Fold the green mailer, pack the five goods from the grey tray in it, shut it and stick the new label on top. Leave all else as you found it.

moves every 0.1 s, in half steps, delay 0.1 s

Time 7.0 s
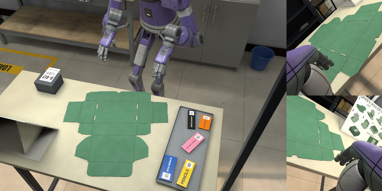C548 R448744546500600500447500415096t515488623i521606624m504606625r487607622e442747618 L520751519500600500553500585096t515512623i521394624m504394625r487393622e577747579

hold
B502500506
B508499520
B516499538
B524499554
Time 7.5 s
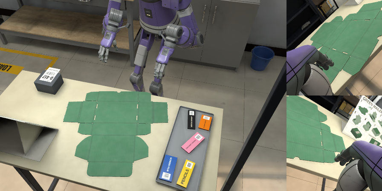C548 R451744543500600500450500413096t515488623i521606624m504606625r487607622e442747615 L523751518500600500550500587096t515512623i521394624m504394625r487393622e577747580

B528499564
B527499564
B524499557
B518499543
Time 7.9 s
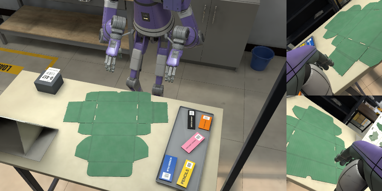C548 R462744521500600500468500405096t515488623i521606624m504606625r487607622e439747590 L538751511500600500532500595096t515512623i521394624m504394625r487393622e579747583

B510499525
hold
hold
hold
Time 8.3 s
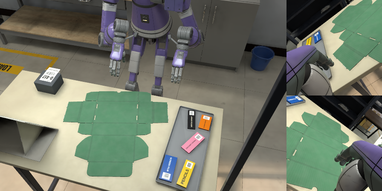C548 R465744518500600500472500404096t515488623i521606624m504606625r487607622e440747585 L542751511500600500528500596096t515512623i521394624m504394625r487393622e580747584

hold
hold
hold
hold
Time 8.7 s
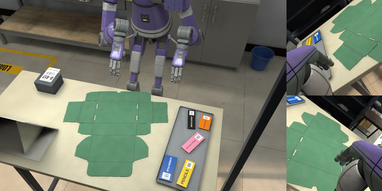C548 R465744518500600500472500404096t515488623i521606624m504606625r487607622e440747585 L541751511500600500528500596096t515512623i521394624m504394625r487393622e580747584

R500502500 L500502500
R500514500e514516505 L500514500e535492496
R501532502502500499500e526540505 L501540502504500499500e558496493
R502548503e534558504 L505570509510500497500e543518500
R501556502e536564507 L505588514513500497500e516540511
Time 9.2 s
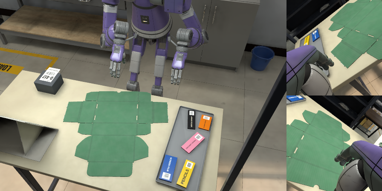C548 R465749518501600501472501404096t515488623i521606624m504606625r487607622e442750586 L542757511501600502528498596096t515512623i521394624m504394625r487393622e585746584

R500552500e532560505 L503586513510500497500e502546516
R499544498e527554499 L501572512509500498500e501544512
R499538498e527550499 L503566510506500498500e502542509
R499538498e530550500 L505562509506500498500e503542508
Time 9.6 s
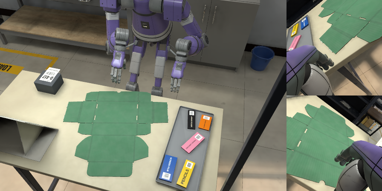C548 R465760518501600501472501404096t515488623i521606624m504606625r487607622e450766587 L543775514503599510528489595096t515512623i521394624m504394625r487393622e588757587

R500530500e534546494 L502550509506500498500e503542500
R500516500498500501500e534532491 L501526504e502532493
R500502497e524514494
hold
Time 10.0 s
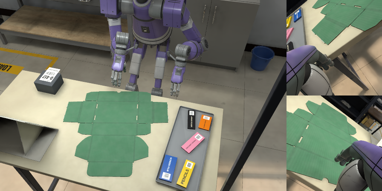C548 R465764518501600500472500404096t515488623i521606624m504606625r487607622e455772586 L543782515504599513528487595096t515512623i521394624m504394625r487393622e588763587

R500500500
hold
hold
R512520499491496502500e478508527 L493486491502510503500
R529546498480490503500e456518564 L479464476508524507500
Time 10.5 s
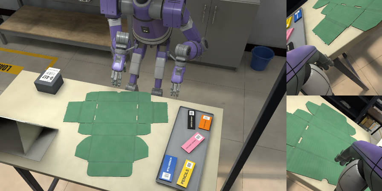C548 R465764517500600499472499404096t515488623i521606624m504606625r487607622e455773588 L543782515504599513528486595096t515512623i521394624m504394625r487393622e588763585

R541560501472486504500e442520585 L460458458507532509500
R544558504470484503500e447514589 L444466447505534509500
R539552511468482502500e455508588 L432482439498530507500
R534546514468480502500 L424498435494526505500
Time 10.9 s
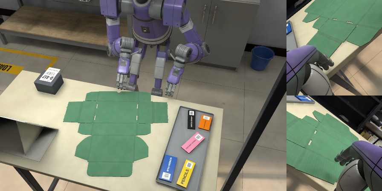C548 R472774517498598483480483403096t515488623i521606624m504606625r487607622e447775600 L535775508501599516547485587096t515512623i521394624m504394625r487393622e587762569

R528540524470480500500 L417508433490526503500
R523534530473478501500 L415510432490524503500
R515530539474476500500 L417510433490524503500
R509528544474476500500 L416508431491526505500
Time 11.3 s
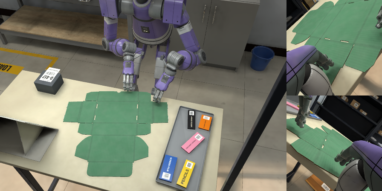C548 R478782520500593463494463407096t515488623i521606624m504606625r487607622e438775617 L519775494502599511563490577096t515512623i521394624m504394625r487393622e578762553

R502526552476474498500 L418504430491528505500
R497526555478472497500 L419502428492530506500
R493530559479472496500 L419502428492530506500
R492532562481472495500 L420506430492528503500
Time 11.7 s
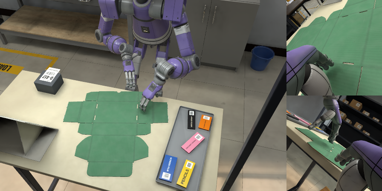C548 R479787530509585448511447416096t515488623i521606624m504606625r487607622e425768634 L502776480502600506577495563096t515512623i521394624m504394625r487393622e565759540

R492534562481472492500 L429512441492524503500
R491536560481470492500 L442518451492520503500
R492540562481470495500 L463524468494512502500
R494542561481470495500 L483526485
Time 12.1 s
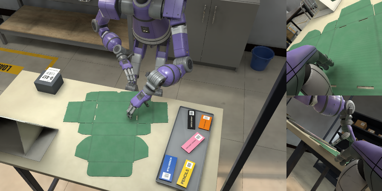C548 R478793542524577440524436427096t515488623i521606624m504606625r487607622e421758651 L488778467500600502587499549096t515512623i521394624m504394625r487393622e553754530

R495544562481472495500 L498524497
R496542556479474493500 L500518500
R497528538485482494500 L498512501
R498512514e513504500
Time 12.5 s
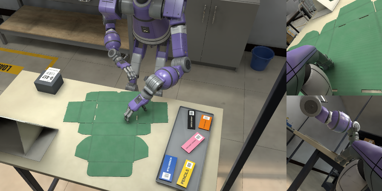C548 R477802555539567437535426443096t515488623i521606624m504606625r487607622e437756662 L486782465500600500588500547096t515512623i521394624m504394625r487393622e551754530

Re504502499
hold
Lm500498501
hold
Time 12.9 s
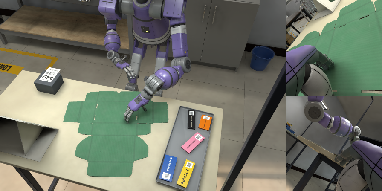C548 R477803557542564436536423446096t515488623i521606624m504606625r487607622e439756663 L486782465499600499588501547096t515512623i521394624m504395625r487393622e551755530

hold
L504510505503502498500m500497500
L505510509
L505510516503504498500
L504508522503506498500
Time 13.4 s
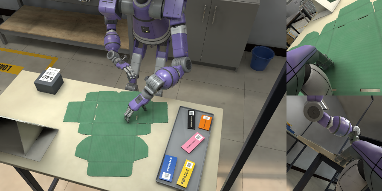C548 R477803557542564436535423446096t515488623i521606624m504606625r487607622e439756662 L486782465499600499589502546096t515512623i521394624m503392625r487393622e552755531

L506508528503508498500
L509508531502510496500m502503501e509512515
L511506534502512496500m502504501
L511508537503512498500m502506502
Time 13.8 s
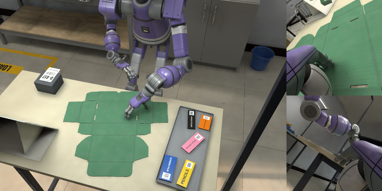C548 R477803557542564436535423446096t515488623i521606624m504606625r487607622e439756662 L487782471499600499591501541096t515512623i521394624m503389624r487393622e554756533

L512508539503512498500t501501500
L512508541503512498500m502507502
L512508539503512498500m502508502
L509508538503512498500m502509501
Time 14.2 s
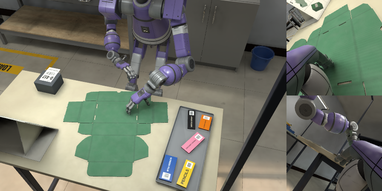C548 R477803557542564436535423446096t515488623i521606624m504606625r487607622e439756662 L489782478499600499594501533096t515513623i521394624m504390625r487393622e558758536

L511508537503512498500
L510508535503510498500m502508501
L509508528503508498500
L507508525502508496500
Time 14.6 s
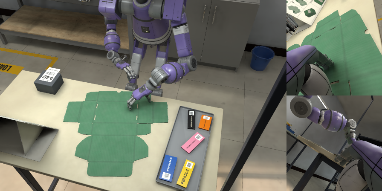C548 R477803557542564436535423446096t515488623i521606624m504606625r487607622e439756662 L491782484498600499596502527096t515513623i521394624m504394625r487393622e562760539

L506508518m501505501
L503508513
L503508508505502496500
Lm501504502
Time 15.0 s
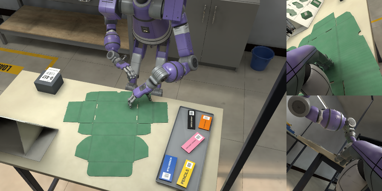C548 R477803557542564436535423446096t515488623i521606624m504606625r487607622e439756662 L491782487499600499597502524096t515513623i521394624m504395625r487393622e564760540

hold
Lm501503502
L501508502m501503501
L498498497
L492490486502498496500m501502501
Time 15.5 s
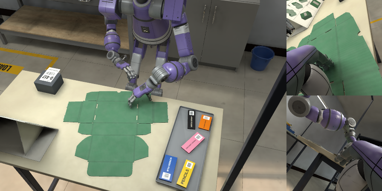C548 R477803557542564436535423446096t515488623i521606624m504606625r487607622e439756662 L492782487499600499597501524096t515513623i521394624m504395626r487393622e563760540

L489488466500490497500m501501500
L486492450500484500500m499497499
L483496439500478500500
L483496432500476500500m499497499
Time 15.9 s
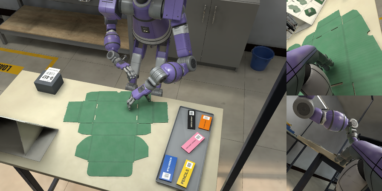C548 R477803557542564436535423446096t515488623i521606624m504606625r487607622e439756662 L489780480500600500595500531096t516513623i521394624m505396626r487393622e558758535

L482498431500474500500
L486500440500478500500
L492500463499486498500
hold
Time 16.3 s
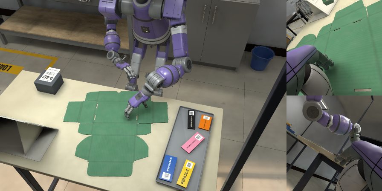C548 R477803557542564436535423446096t515488623i521606624m504606625r487607622e439756662 L486780468500600501589500545096t516513623i521394624m504393625r487393622e552755530

hold
L500500500498500501500
hold
L500500500
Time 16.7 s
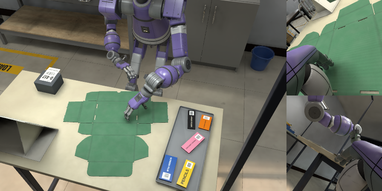C548 R477803557542564436535423446096t515488623i521606624m504606625r487607622e439756662 L486780466500600500588500547096t516513623i521394624m504393625r487393622e552754530

Li500499500
Lt500504499i500494498m500498499r500499500
Lt498512494i500488494m500490494r500494497
Lt500518489i500480486m500482488r500490494
Lt504518487i500482485m500482487r500481487
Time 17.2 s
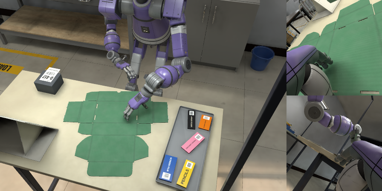C548 R477803557542564436535423446096t515488623i521606624m504606625r487607622e439756662 L486780466500600500588500547096t515521619i521386620m504387622r487390620e552754530

Lt501512489i500488489m500489491r500486489
Lt501507494m500493494
Lt497503497r500494494
Lt498501499m500497498r500495496
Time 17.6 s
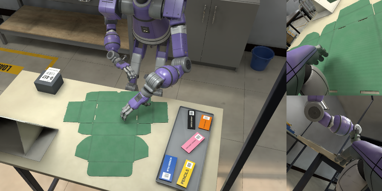C548 R477803557542564436535423446096t515488623i521606624m504606625r487607622e439756662 L486780466500600500588500547096t517536607i521371607m504371610r487374608e552754530

L500504500t498500499
L500520500500500503500
L500532500498500504500
L500534500t501500500
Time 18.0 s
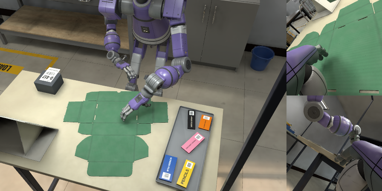C548 R477803557542564436535423446096t515488623i521606624m504606625r487607622e439756662 L486782466499600500588501547096t515536606i521371607m504370608r487369605e552755531

L500524500498500501500
L500520500
L500516500
hold
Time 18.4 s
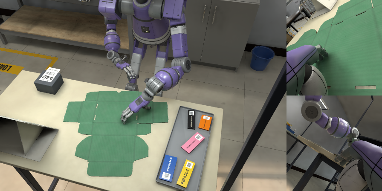C548 R477803557542564436535423446096t515488623i521606624m504606625r487607622e439756662 L486787466498600499588502547096t515537606i521371607m504369608r487369605e552757532

hold
L502508503
L503508508501502502500t499500501
L504508512501504502500
R500500500 L508508517498506501500
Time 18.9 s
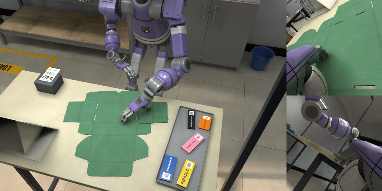C548 R477803557542564436535423446096t515488623i521606624m504606625r487607622e439756662 L486787466498600499588502547096t515537606i521371607m504369608r487369605e552757533

L510508523498506501500t499499501m501501501
L508510524500506503500
L505510516
L505510509501502502500t503499500m500501500
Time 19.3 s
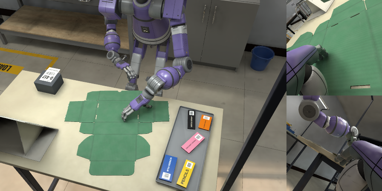C548 R477803557542564436535423446096t515488623i521606624m504606625r487607622e439756662 L487787470498600499590502543096t512536606i521371607m504369608r487369605e555758534

Lt504500500
Lt506500500
L502508503m500502501
L505508514500504503500t506499500
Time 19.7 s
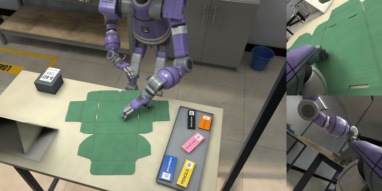C548 R477803557542564436535423446096t515488623i521606624m504606625r487607622e439756662 L487787471499600499591502542096t513537606i521371607m504369607r487369605e555758535

L507508525500506503500
L510508533501508502500t504499501
L510508535501510502500
L511508534501510502500t503499502
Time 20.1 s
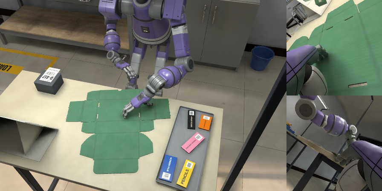C548 R477803557542564436535423446096t515488623i521606624m504606625r487607622e439756662 L488787475498600499592502538096t516537605i521371607m504370608r487369605e557759536

L511506534501510502500
L511508534500510500500t502498502m500501502
L511508534500510500500t501498502
L509508534501510502500
